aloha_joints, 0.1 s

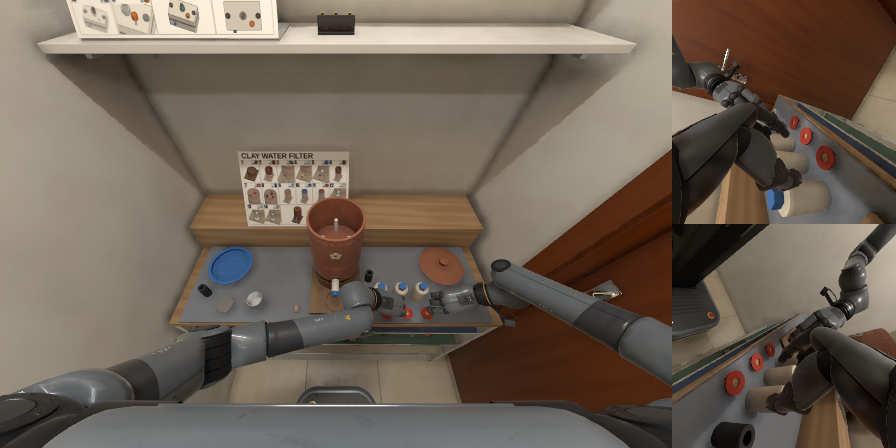R joints 12 69 -48 83 133 -50 -143, 408 -339 127, 40 22 -89, -30 95 10, 33, tips 17 11 124, 26 77 125, 6 44 74, -13 40 66. L joints 25 11 -76 79 30 -25 -39, 403 -183 117, 42 -19 -89, 25 96 -9, 34, tips 17 -11 124, 27 -81 125, 6 -44 75, -13 -41 67. Torso joints 924. Base. Head 0 50. Camera 127 0 875, 64 0 -77, 0 -100 0
[0.440, 0.192, -1.329, 1.372, 0.517, -0.442, -0.684, 0.36, 0.017, -0.011, 0.124, 0.027, -0.081, 0.125, 0.006, -0.044, 0.075, -0.013, -0.041, 0.067, 0.201, 1.200, -0.831, 1.457, 2.320, -0.876, -2.489, 0.35, 0.017, 0.011, 0.124, 0.026, 0.077, 0.125, 0.006, 0.044, 0.074, -0.013, 0.040, 0.066, 0.924, 0.000, 0.000, 0.000, 0.000, 0.873]

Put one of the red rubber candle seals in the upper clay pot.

[0.484, 0.139, -1.377, 1.228, 0.607, -0.350, -0.739, 0.36, 0.017, -0.011, 0.124, 0.027, -0.081, 0.125, 0.006, -0.044, 0.075, -0.013, -0.040, 0.066, 0.208, 1.112, -0.840, 1.344, 2.295, -0.891, -2.539, 0.37, 0.017, 0.011, 0.124, 0.026, 0.082, 0.125, 0.006, 0.043, 0.075, -0.013, 0.041, 0.067, 0.925, 0.000, 0.000, 0.000, 0.003, 0.872]
